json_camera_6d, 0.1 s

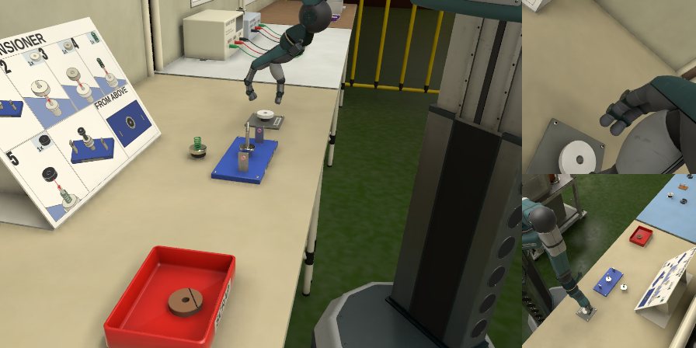R 10 -199 1164, -3 89 45, -90 -22 38, 55, tips 15 12 125, 24 81 125, 7 82 126. Base. Camera 424, 3 -89 -46
{"arm": {"position": [0.010, -0.199, 1.164], "rotation": [-0.443, 0.397, -0.804, -0.896, -0.223, 0.384], "gripper": 0.055, "thumb": [0.015, 0.012, 0.125], "index": [0.024, 0.081, 0.125], "middle": [0.007, 0.082, 0.126]}, "base": [0.000, 0.000, 0.000]}

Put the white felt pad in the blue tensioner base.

{"arm": {"position": [0.011, -0.185, 1.168], "rotation": [-0.442, 0.397, -0.804, -0.896, -0.223, 0.383], "gripper": 0.055, "thumb": [0.015, 0.011, 0.125], "index": [0.024, 0.082, 0.125], "middle": [0.006, 0.082, 0.125]}, "base": [0.000, 0.000, 0.000]}
